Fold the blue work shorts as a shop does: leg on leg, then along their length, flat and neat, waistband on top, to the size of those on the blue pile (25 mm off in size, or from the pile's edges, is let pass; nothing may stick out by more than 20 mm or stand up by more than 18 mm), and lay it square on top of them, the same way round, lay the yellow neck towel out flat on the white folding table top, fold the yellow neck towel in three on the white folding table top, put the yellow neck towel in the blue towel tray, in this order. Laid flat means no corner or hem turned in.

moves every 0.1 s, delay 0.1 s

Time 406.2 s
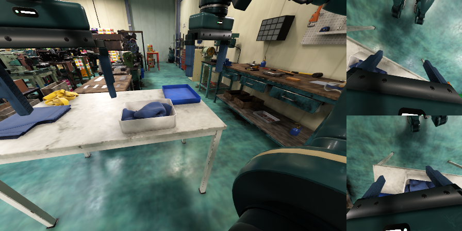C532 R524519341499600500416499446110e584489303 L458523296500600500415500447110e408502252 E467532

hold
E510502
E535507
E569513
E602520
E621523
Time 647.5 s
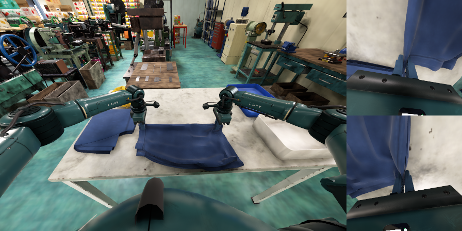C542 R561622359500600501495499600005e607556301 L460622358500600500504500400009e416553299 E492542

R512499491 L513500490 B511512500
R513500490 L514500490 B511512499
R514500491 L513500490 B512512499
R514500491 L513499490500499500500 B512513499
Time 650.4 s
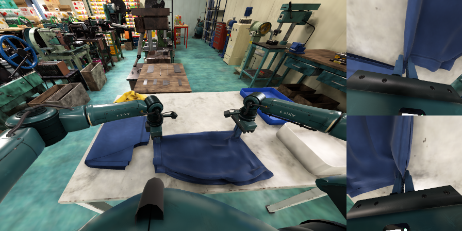C542 R581622348500600500483500599005e621553286 L482622336500600500516500401009e418554299 E492542

R485501525501488500500 L494502479499488500500
R484501523500488500500 L495503480499488500500
R484502521500488500500 L496503480499488500500
R483502520501488500500 L497502480500488500500
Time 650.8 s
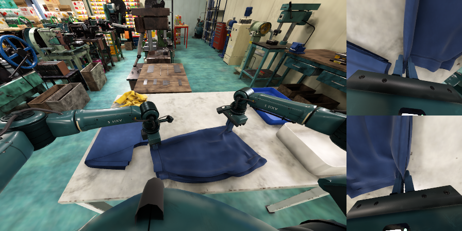C542 R575622358500600501467499594005e613555295 L479623328500600500532500405009e412555296 E492542

R482503520501488500500 L497502480500489500500
R480503519500488500500 L497502480500489500500
R479502517500488500500 L498502480499488500500
R479500516501488500500 L500501480499488500500
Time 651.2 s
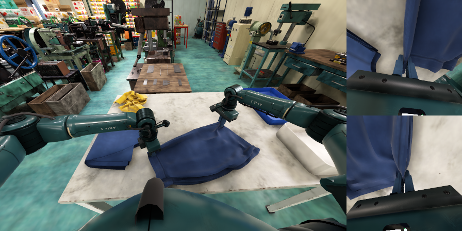C542 R567623366499600500451499587005e605557302 L478624320500600500548500412009e408556294 E492542

R479499515501488500500 L502500481500488500500
R477500514500488500500 L502500481500488500500
R476500513500488500500 L502500481500488500500
R475501512501488500500 L503500481500488500500
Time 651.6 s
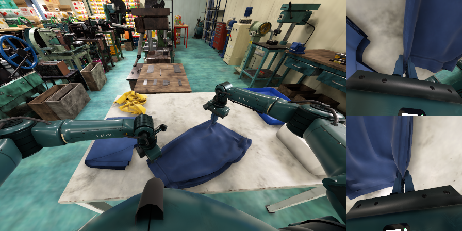C542 R558623373499600501437499577005e596557308 L478624312500600500563500422008e406558292 E492542

R476500511501488500500 L504499481500488500500
R475500510500488500500 L505499481500488500500
R475500509500488500500 L506499481500488500500
R474500508500488500500 L507500480499488500500
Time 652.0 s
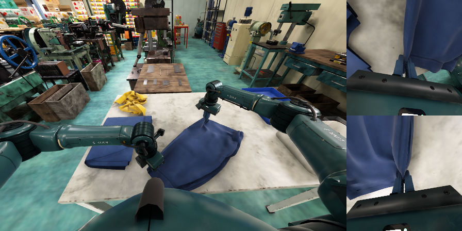C542 R548623377499600501424499565005e586558313 L480624304500600500575500434008e405560292 E492542

R474500508501488500500 L508500480499489500500
R474500507501488500500 L509501481500489500500
R474500505500488500500 L509501483500488500500
R474499503500488500500 L511500483500488500500
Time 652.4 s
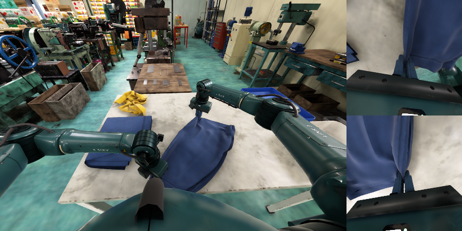C542 R537623380499600501414499551005e576558316 L483624296500600500585500448008e407562292 E492542

R473500501500488500500 L512499483500488500500
R474500501500488500500 L512499483500488500500
R473500500500487500500 L512500483500488500500
R473500500500488500500 L513501485500488500500
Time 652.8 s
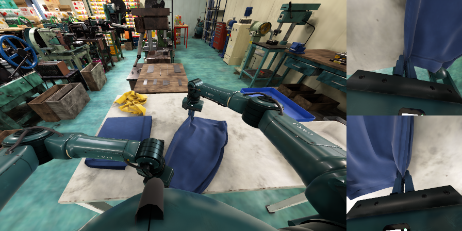C542 R526623381499600500407499536005e566558318 L488623289500600500593500464006e412566293 E492542

R473501499500488500500 L514501485500488500500e517506504
R473501497500488500500 L516500485500488500500
R473500495501488500500 L516500486500488500500
R473500493501488500500 L517501487500488500500
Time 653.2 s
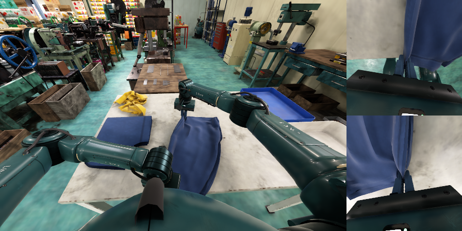C542 R516624381499600500402500521005e556557319 L493624283500600500598500478006e419569294 E492542

R472500492500488501500 L517500489500488500500
R475500492500488501500 L516500489500488500500
R479500493500489500500 L514500491500489500500
R488501496500493500500 L508500494500493500500
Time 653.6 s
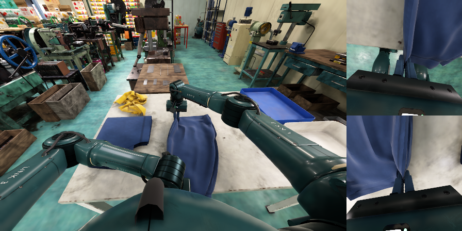C542 R504624377499600500400499501005e550557319 L500624278500600500600500498006e427573295 E492542

R495501499500497500500 L503499498
hold
R500500500
hold
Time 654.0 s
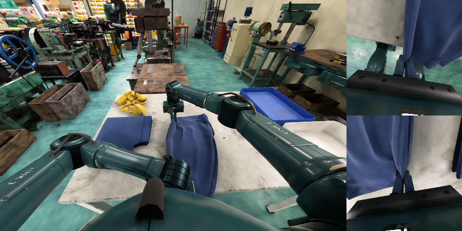C542 R500624376499600500400499495005e547558318 L502624276500600500600500504006e430575295 E492542

E497501
E489505
E482509
E483508
L500500500500499500500
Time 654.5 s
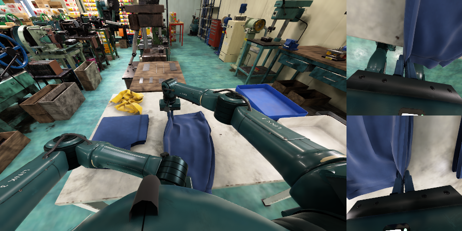C543 R494623376499600500400499490005e544557321 L500623277500600500600500508006e427574292 E489543

hold
hold
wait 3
R498500500500500500515 L498501500500500500515
R497500500500500500517 L497501499500500500516
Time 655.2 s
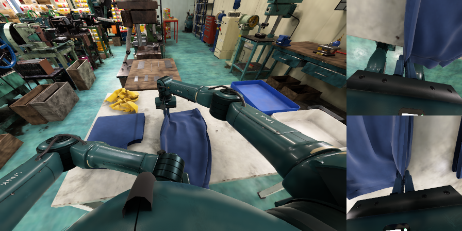C544 R490623376499600500401499488005e541557322 L499623277500600500599500511006e425574290 E488544

R495501500 L495501499
R495501500500500500517 L495500499500500500515
R494501499 L495500500
R494501499500500500513 L495501500500500500514
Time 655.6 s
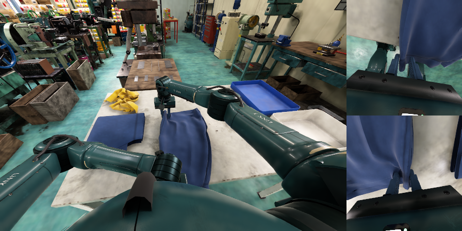C544 R488623376499600500401499488030e539557321 L497623276500600500599500511030e423574290 E488544

R494501500 L494501500
R494501500500500500514 L494500500500500500514
R494501499 L494500500
R495499499 L494499499
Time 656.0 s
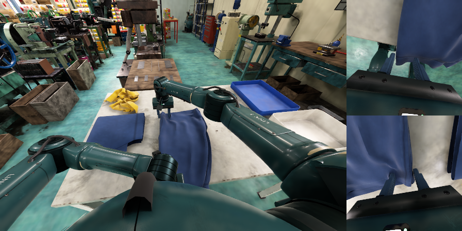C544 R486624376499600500401499488052e536557320 L495624276500600500599500511053e421574289 E488544

R495490499 L493490499
R494478500 L492479499
R495468500 L491471499
R497464499 L491467499e494476508
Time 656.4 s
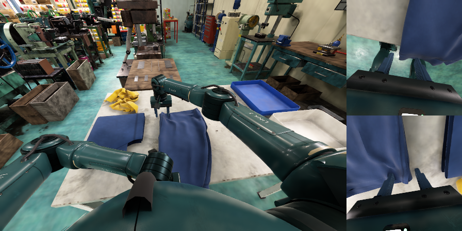C544 R484620376499600500401499488055e534555321 L492619276500600500599500511055e418572289 E488544

R503467499501500500500 L492470500501500500500e494469510
R508472498 L492476503
R516475494502500500500 L491479506502500501500
R521475491502500500500 L489480509502501501500e490475503
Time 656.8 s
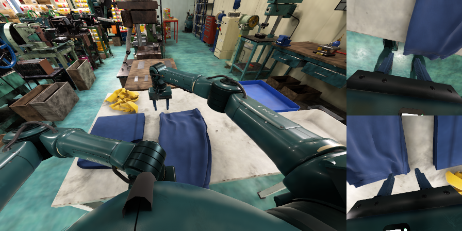C544 R484606375499600502401499488055e539549323 L489607276500600502599499511055e415562292 E488544

R529475489502500500500 L489480511502501501500e487468502
R535475487502500501500 L489480513502500500500
R539477485502500501500 L489481515502500500500
R542479484502500500500 L488482516503500501500
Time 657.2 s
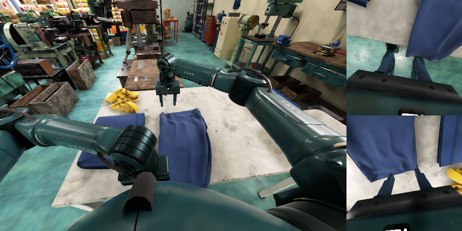C544 R496596371498600505401499488055e558545325 L484599281500600505599500511055e411552292 E488544

R544477484 L488482517503500501500
R544477484501500500500 L489483517
R544478484502500500500 L489485518502500500500
R543481485502500500500 L488486518503500501500
